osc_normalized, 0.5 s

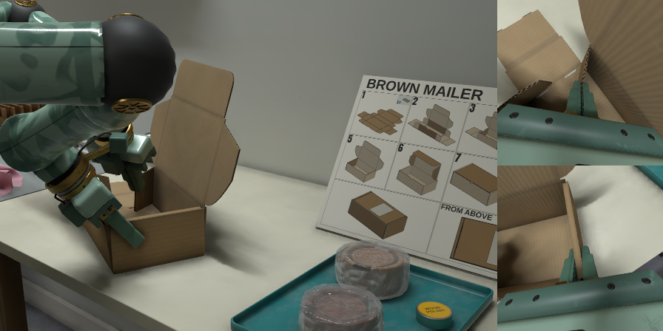R 462 -68 837, 62 -1 -79, -2 -100 0, 9. L 539 150 845, 38 38 -84, 65 -76 -5, 2. Base. Camera 220 -890 1196, 46 84 -28, 88 -47 0

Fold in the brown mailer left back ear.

[0.000, 0.000, 0.000, 0.000, 0.000, 0.000, 1.00, -0.061, 0.123, 0.010, -0.040, 0.002, -0.504, 0.71, 0.000, 0.000, 0.000]
